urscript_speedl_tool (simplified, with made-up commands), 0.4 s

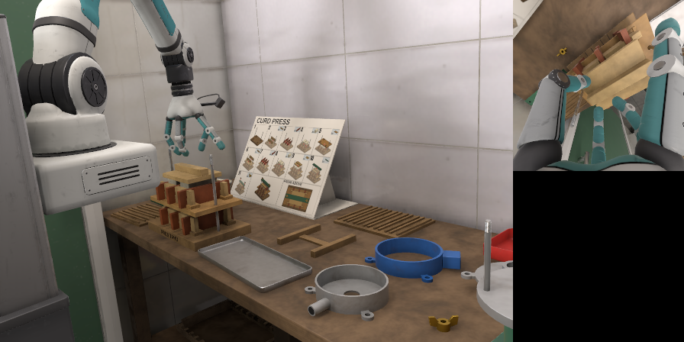R -201 195 1270, 2 100 1, -79 3 -61, 49, tips 0 -33 146, 106 -34 135, 19 26 146, -19 26 146, -106 -34 135. Base. Camera 423, -2 21 98, 100 9 0

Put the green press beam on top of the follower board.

speedl(in_tool([-0.216, -0.122, -0.001, -0.04, -0.01, 0.00]), a=5)
rq_move(175)
set_thumb([0.000, 0.000, 0.000])
set_index([0.004, -0.001, -0.005])
set_middle([0.000, 0.000, 0.000])
set_ring([0.000, 0.000, 0.000])
set_little([-0.005, -0.001, -0.005])
set_base([0.000, 0.000, 0.000])
